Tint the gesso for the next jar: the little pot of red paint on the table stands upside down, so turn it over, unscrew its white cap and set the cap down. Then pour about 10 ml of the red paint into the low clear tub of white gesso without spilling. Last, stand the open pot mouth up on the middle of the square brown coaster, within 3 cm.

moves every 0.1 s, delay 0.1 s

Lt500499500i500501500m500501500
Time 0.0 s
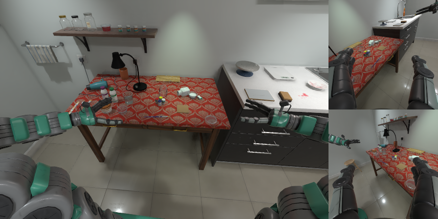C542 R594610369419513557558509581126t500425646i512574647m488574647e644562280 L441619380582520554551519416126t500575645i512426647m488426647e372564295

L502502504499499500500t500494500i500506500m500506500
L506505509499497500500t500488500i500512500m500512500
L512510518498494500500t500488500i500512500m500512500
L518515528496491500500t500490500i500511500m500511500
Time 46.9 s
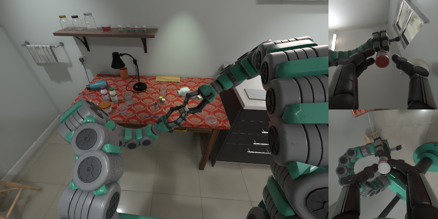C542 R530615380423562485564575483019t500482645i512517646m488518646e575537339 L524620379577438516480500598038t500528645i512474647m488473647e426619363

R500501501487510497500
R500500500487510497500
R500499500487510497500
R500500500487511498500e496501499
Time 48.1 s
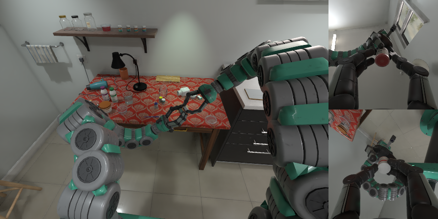C542 R530615380423562484552546428019t500482645i512517646m488518646e574538339 L524620379577438516480500598038t500528645i512474647m488473647e426618362

hold
Lt500495500i500505500m500505500
hold
Lt500495500i500505500m500505500
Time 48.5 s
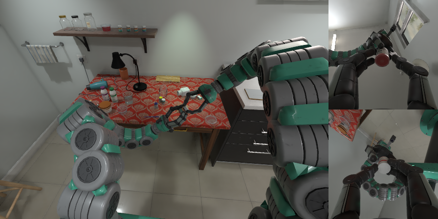C542 R530615380423562484552546428019t500482645i512517646m488518646e574538339 L524620379577438516480500598034t500526645i512475647m488475647e426618362

Lt500495500i500505500m500505500
Lt500495500i500505500m500505500
Lt500495500i500505500m500505500
Lt500495500i500501500m500505500
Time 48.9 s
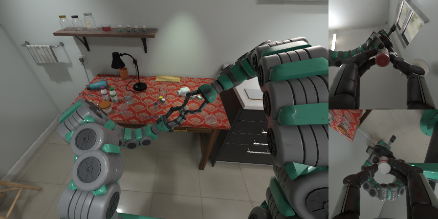C542 R530615380423562484552546428019t500482645i512517646m488518646e574538339 L524620379577438516480500598023t500520646i512480647m488481647e426618362

Lt500501500m500505500
Lt500495498i500506498m500504498
Lt500484493i500515495m500511495
Lt500477490i500519493m500515493
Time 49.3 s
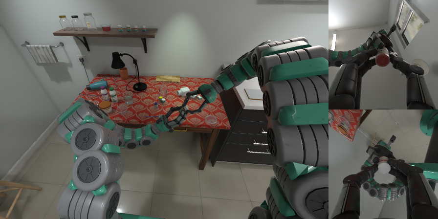C542 R530615380423562484552546428019t500482645i512517646m488518646e574538339 L524620379577438516480500598020t500519645i512480647m488484647e425618362

hold
Lt500480491
hold
Rt500521491i500484494m500484494
Lm500514495
Rt500522490i500483493m500483494
Rt500523490
Rt500523489m500482493
Rt500524489i500482493
Ri500482492m500481492
R500500500503498501500t500525488i500481492m500480492
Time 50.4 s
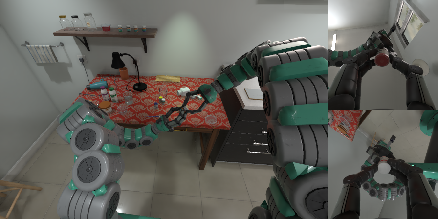C542 R530615380423562484552546428019t500482645i512517646m488518646e574538339 L524620379577438516480500598017t500517645i512481647m488485646e426618362

R500500500509493502500
R500500500513490503500
R500500500515488503500t500528486i500479491m500479492 Lt500478489i500520492m500516493
R500500500512490503500 Lt500475488i500522491m500518492
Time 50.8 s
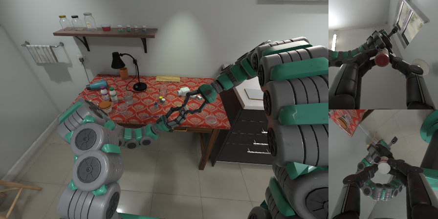C542 R530615380423562484557557441018t500482645i512516646m488517645e574538339 L524620379577439516480500598017t500517645i512481647m488485646e426618362

Lt500473485i500525489m500520491
hold
R500500500501500500500
Lt500473486
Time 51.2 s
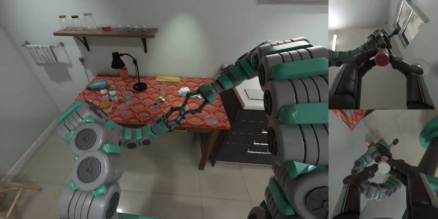C542 R530615380423561484560562449018t500482645i512516646m488517645e574538340 L524620379577439516480499598016t500517645i512481647m488486646e425618362

R500499500503498501500
R500499500506496501500
R500500500506496501500
hold
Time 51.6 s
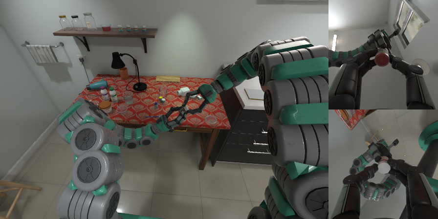C542 R530615380423562484561564453018t500482645i512517646m488517645e574538339 L524620379577439516480499598016t500517645i512481647m488486646e425618362

hold
hold
R500499500504497501500
R500499500507495502500
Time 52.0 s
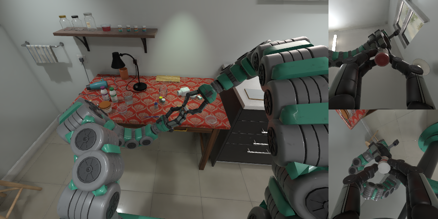C542 R530615380423562484561565455018t500482645i512517646m488517645e574538339 L524620379577439516479499598016t500517645i512481646m488486646e425618362

hold
R500500500503498501500
hold
hold
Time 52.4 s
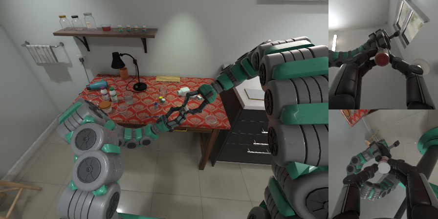C542 R530615380423562484562568461018t500482645i512517646m488517645e574538339 L524620379577439516479499598016t500517645i512481646m488486646e425618362

R500500500504497501500
R500500500506495502500
R499499500505496502500 Lm500517493
R499499500503498501500
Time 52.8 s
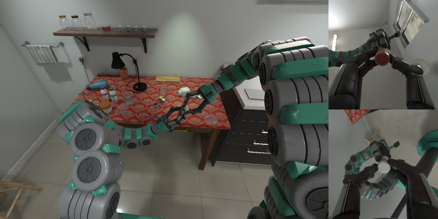C542 R530615380423562484563570467018t500482645i512517646m488517645e575538339 L523620379577439516479499598015t500516645i512481647m488488645e425618362

hold
hold
R500500500496503500500
R500500500492506499500
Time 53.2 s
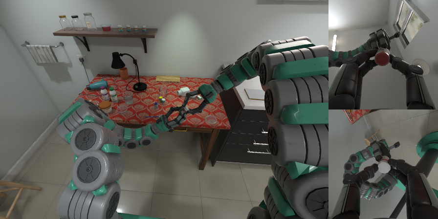C542 R530615380423562484563570467018t500482645i512517646m488517645e574538339 L523620379577438516479499598015t500516645i512481647m488488645e425618362

R500500500490508498500
R500500500490508498500 Li500526489m500514494
R500500500494505499500
hold
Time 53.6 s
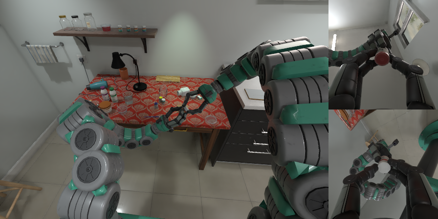C542 R530615380423562484560562450018t500482645i512517646m488517646e574538339 L523620379577438516480500598014t500516645i512481647m488489645e425618362

hold
Lt500479490i500520492m500510496
Lt500493497i500507498m500503499
Lt500501500i500499500m500499500
Lt500501500i500499500
Lt500501500i500498500m500499500
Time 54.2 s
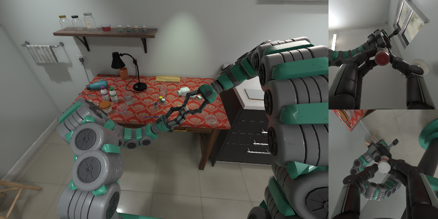C542 R530615380423562484560562450018t500482645i512517646m488517646e574538339 L523620379577439516480500598017t500518645i512480647m488487646e425618362

Lt500501499i500498500m500498499
Lt500505500i500494500m500492500
Lt500508500i500492500m500488500
Rt500523489i500481492m500484494 Lm500487501
